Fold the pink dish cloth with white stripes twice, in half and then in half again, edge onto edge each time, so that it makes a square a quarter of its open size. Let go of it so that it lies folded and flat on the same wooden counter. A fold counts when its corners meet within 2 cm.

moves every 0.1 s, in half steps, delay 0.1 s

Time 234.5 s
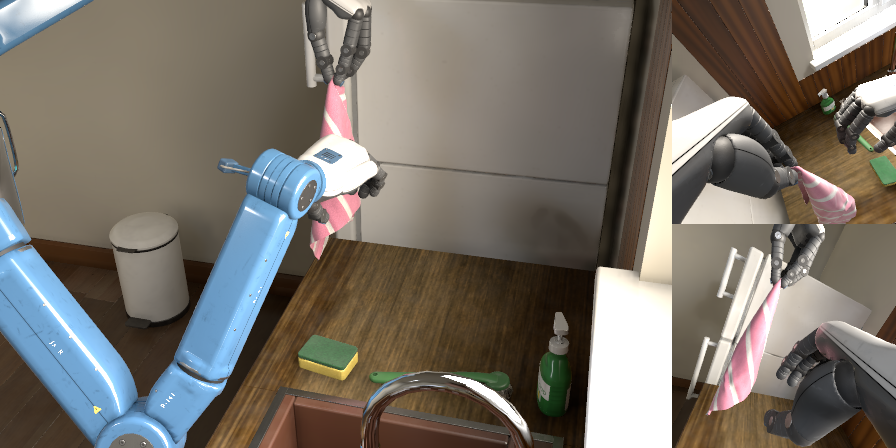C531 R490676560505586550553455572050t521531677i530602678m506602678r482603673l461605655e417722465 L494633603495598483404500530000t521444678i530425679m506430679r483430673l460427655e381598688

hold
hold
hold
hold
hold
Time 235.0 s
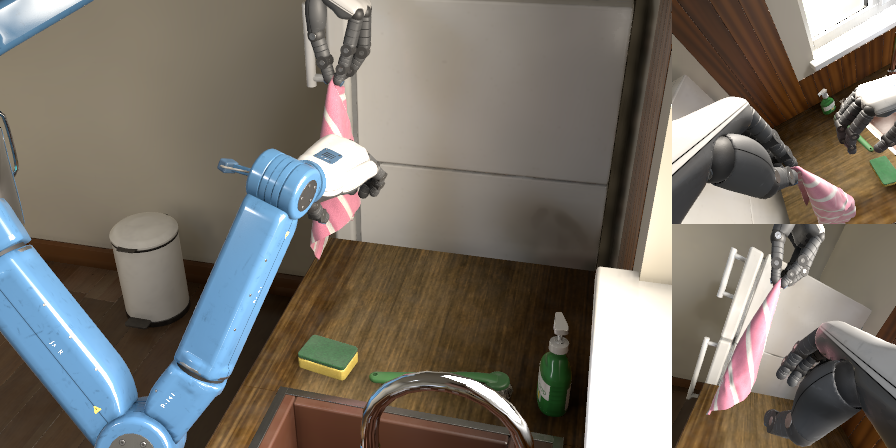C531 R490676560505586550553455572050t521531677i530602678m506602678r482603673l461605655e417722465 L494633603495598483404500530000t521444678i530425679m506430679r483430673l460427655e381598688

hold
hold
hold
hold
hold
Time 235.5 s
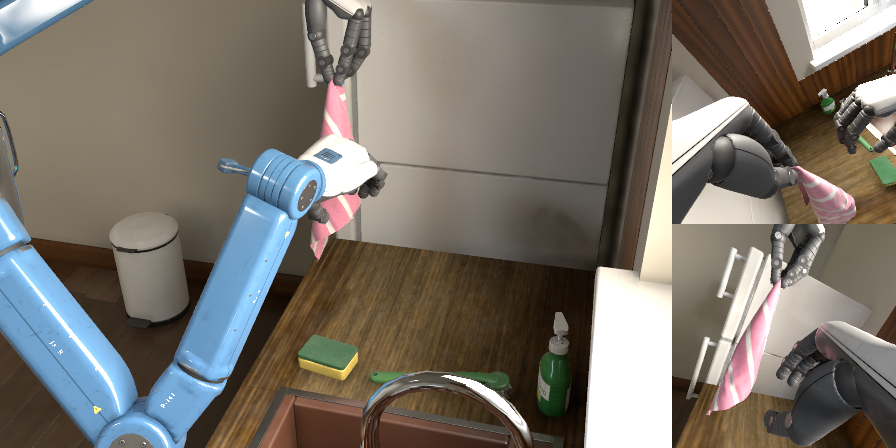C531 R490676560505586550553455572050t521531677i530602678m506602678r482603673l461605655e417722465 L494633603495598483404500530000t521444678i530425679m506430679r483430673l460427655e381598688

hold
hold
hold
hold
hold
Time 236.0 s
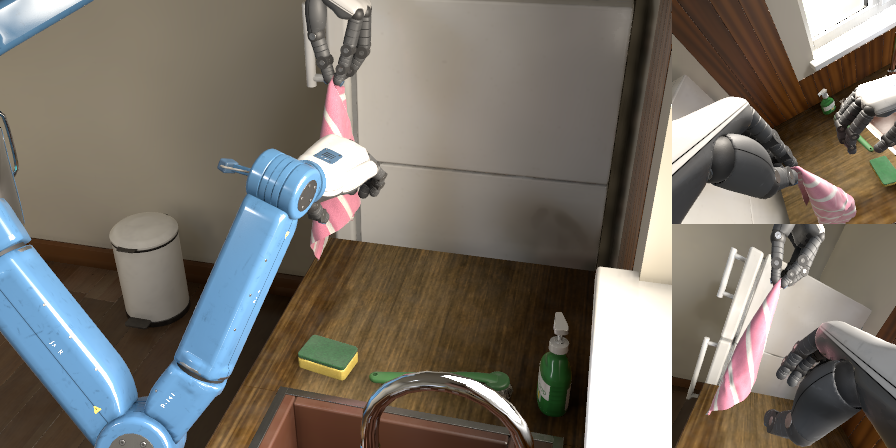C531 R490676560505586550553455572050t521531677i530602678m506602678r482603673l461605655e417722465 L494633603495598483404500530000t521444678i530425679m506430679r483430673l460427655e381598688

hold
hold
hold
hold
hold
